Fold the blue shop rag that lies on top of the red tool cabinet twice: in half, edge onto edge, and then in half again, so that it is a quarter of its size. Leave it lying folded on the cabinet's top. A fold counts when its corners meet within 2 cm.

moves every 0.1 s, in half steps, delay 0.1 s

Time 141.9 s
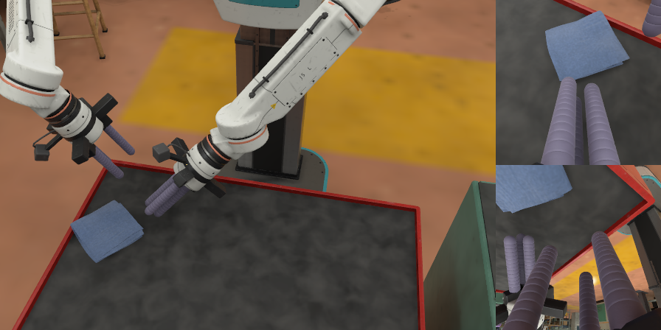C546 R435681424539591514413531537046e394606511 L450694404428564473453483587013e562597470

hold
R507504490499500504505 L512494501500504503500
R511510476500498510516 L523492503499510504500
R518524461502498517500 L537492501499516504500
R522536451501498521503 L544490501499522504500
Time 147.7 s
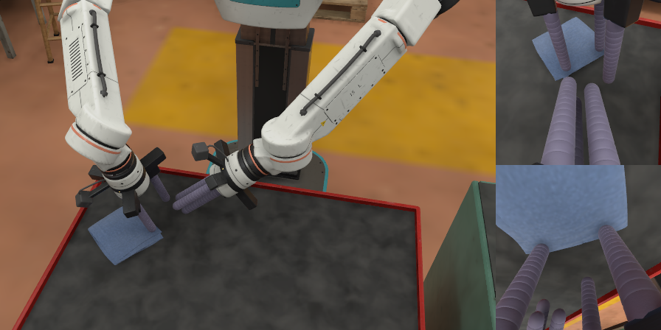C546 R449700408518597514406513533065e421616494 L464690404419558491477482596013e580604468

hold
hold
R499516504501500498500
R499516504504500501503
R502516504
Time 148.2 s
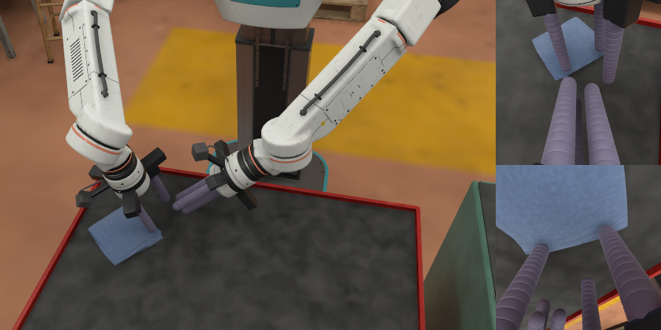C546 R449700408517597515406511533065e422617493 L464690404419558491477482596013e579605467

R503516502501500498507
R504516505
R504516505503498500505
R506516505
R508516503503500500505
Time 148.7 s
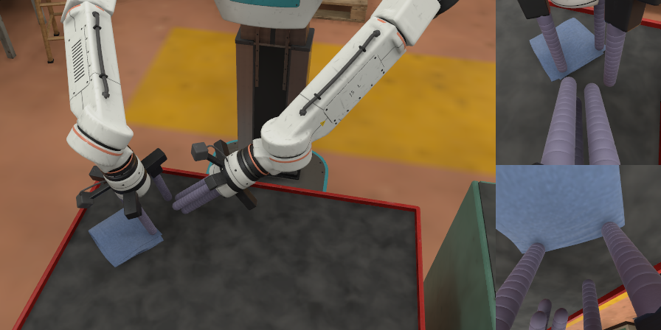C546 R450700408517597515406511533074e423617493 L464690404419558491477482596013e579605467

hold
R506516505503500500504
R508514506
hold
hold
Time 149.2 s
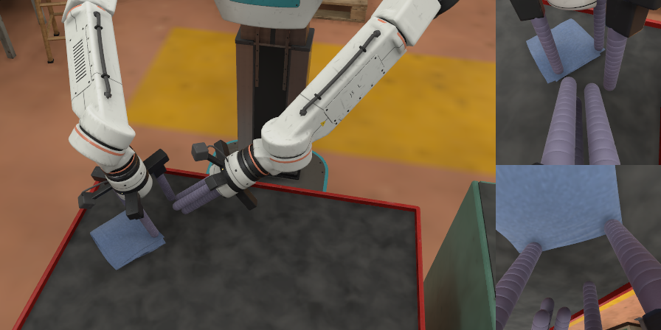C546 R451700407517597514406512533080e423616493 L464690404419558491477482596013e579605467

hold
R504506508504498498500
R505496506502498497500
R504490498498500496500
R500484490496500495500
R499488489495500494500e505522496
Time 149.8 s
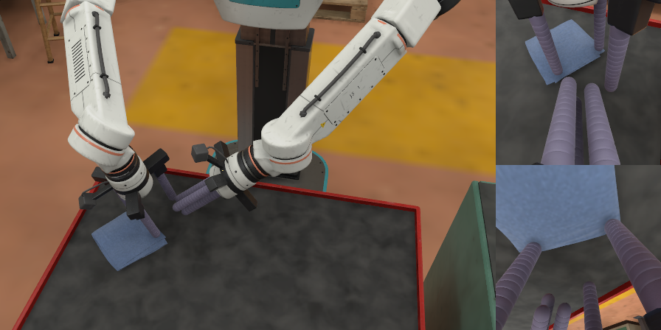C546 R451700406519597514407514533081e422616494 L464690404419558491477482596013e580604468

R500498493494500495500
R498506499494500495500
R499506502492500494500
R498504506
R494504508
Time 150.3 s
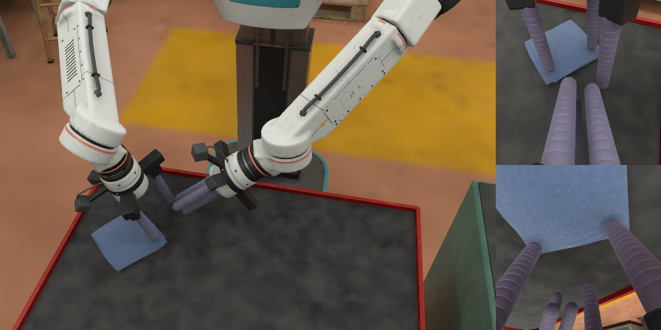C546 R451699404524597508407521532081e419617495 L464690404419558491477482596013e580604468

R491504511
R487504513
R486504515
R485504516
R484504518
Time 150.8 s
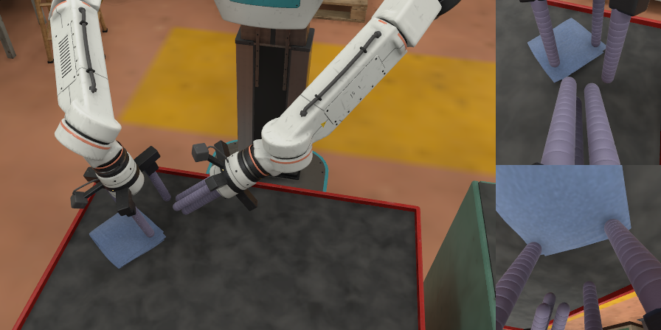C546 R448699406524597507407521532081e414615497 L464690404419558491477482596013e580604468

R485504516
R490504510
hold
hold
hold
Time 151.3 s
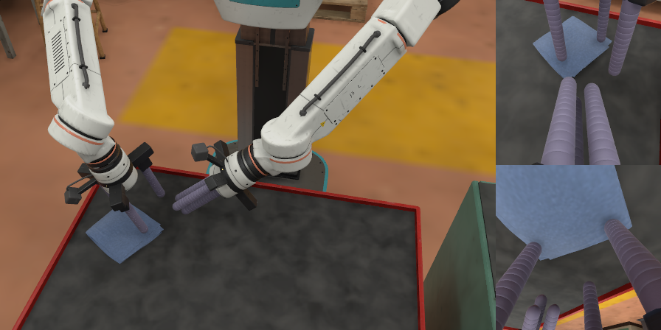C546 R446699408524597507407521532081e412614498 L464690404419558491477482596013e580604468

R499496504
R499488504
R503484500494496501500
R506482492486492505497
R508486483481490508497
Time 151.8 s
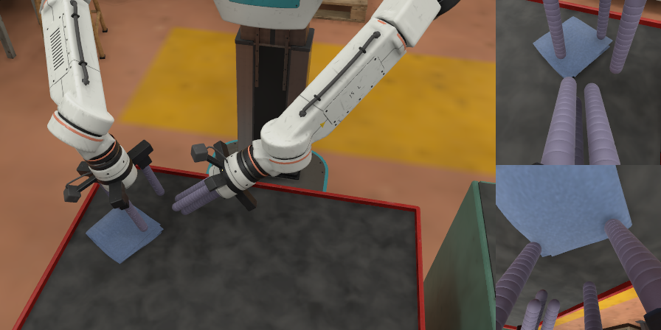C546 R446697407524597505407521529081e411613499 L464690404419558491477482596013e580604468

R511490473476488512500
R513494467473486512500
R514496465473484512500
R513502467473484512500
R512506469473486512500
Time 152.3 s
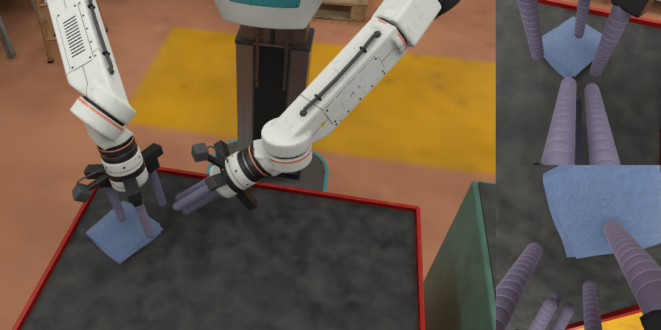C546 R449696398513598483402515510078e412607500 L464690404419558491477482596013e580604468

R510508477480492510500e505512494
R508512486489496504500e507520490
R502514494496498502500
R500514500
R500510503
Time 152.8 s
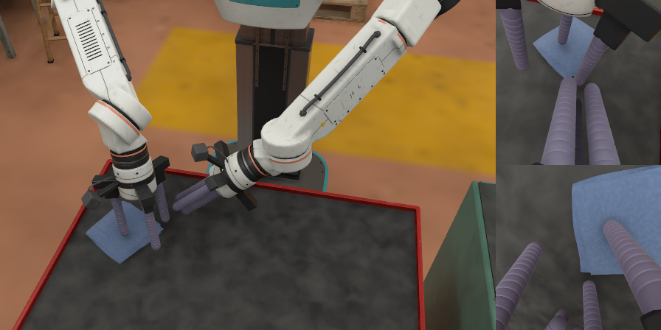C546 R451700393509596474401510504078e412609499 L464690404419558491477482596013e580604468

R500506503
R500504503
R500506503
hold
hold
L508498509
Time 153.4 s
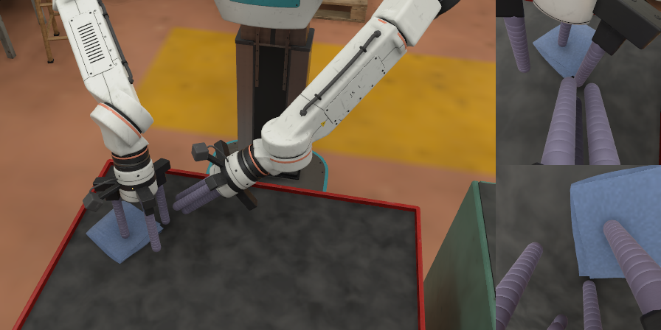C546 R451700393508596474401510504078e413609499 L464690404419558491477482596013e580604468

R500504503500502497503 L515498514
R503504500501510496500 L515498514
R502502497502518494504 L510498510
R500504493502524494500
R499506492501528496500 L502498501
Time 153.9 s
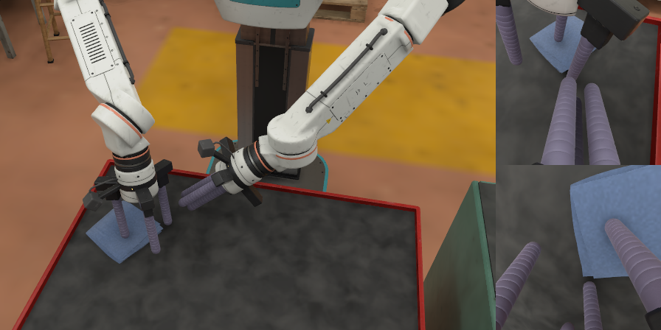C546 R451700392508596473402512514082e415608498 L467690407419558491476482596013e583603468

R496506492500530497500
R495508491500530497493
R493508492501528498500
R491510495501526498486
R490510500500520497500
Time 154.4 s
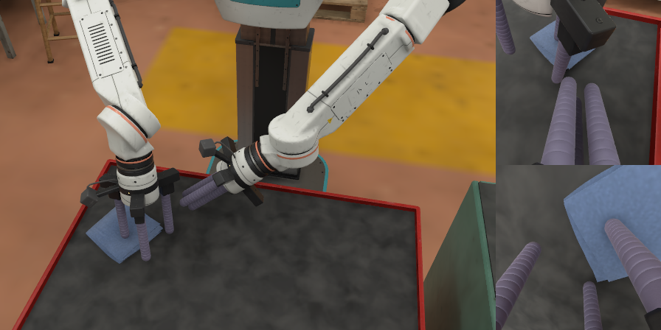C546 R449700389500596472409512540070e421607496 L467690407419558491477482596013e583603468

R493510502500514497500
hold
hold
hold
hold
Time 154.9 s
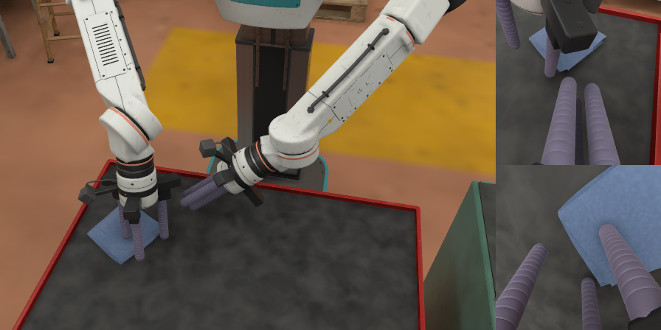C546 R448700388498596472413512547067e422606496 L467690407419558491477482596013e583603468

hold
hold
L496498502
hold
L496500502
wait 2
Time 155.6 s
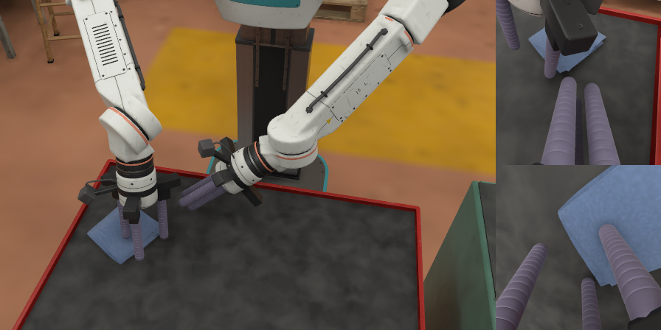C546 R448700388498596472413512547067e422606496 L466690407419558491477482596013e583603468

R495512506502498501495
R494512508500496503491
R495512509500492500500
R498510509501490498500
R498510509501494498500
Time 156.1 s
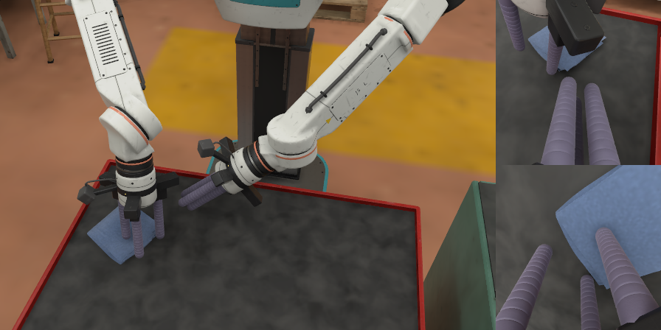C546 R448701389497596472410510542058e421606496 L466690407419558491477482596013e583604468

R498510506501498498497
R497510508505498494500
R500508507509496489500
R500508507510496487500
R500508507511496486497
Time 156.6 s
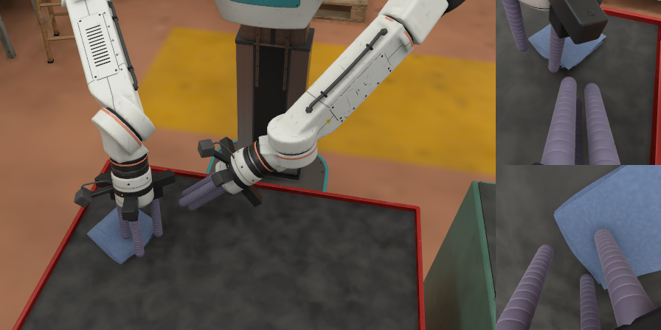C546 R447700390502597476409512540054e420608496 L466690407419558491477482596013e583603468

R498508509513494487500
R501506508511494486500
R501506508511496486500
R500506507511496486500
R500506507507496490500
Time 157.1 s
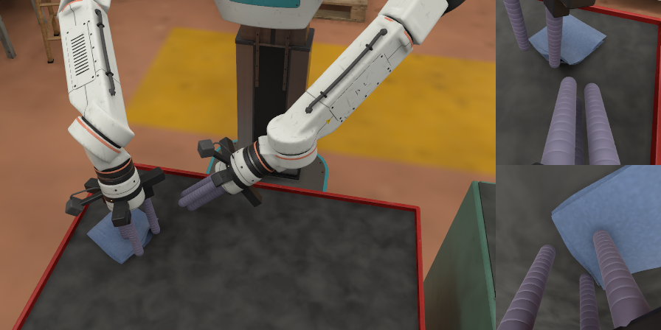C546 R447700390515598487409519537051e420616494 L466690407419558491477482596013e583603468

hold
hold
hold
R501508508501494496497
R501508511502486494500
R500508513502482494496
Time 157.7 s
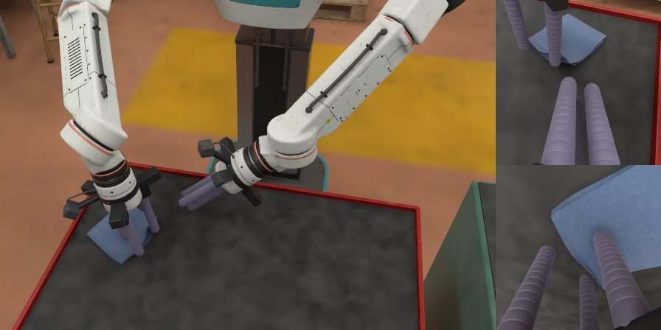C546 R447700391518598489408521534051e420617494 L466690407419558491477482596013e583603468

R500506513502478494497
R501506511503478492500
R503506512503478492497
R502506514505476491500
R500506513503476490500
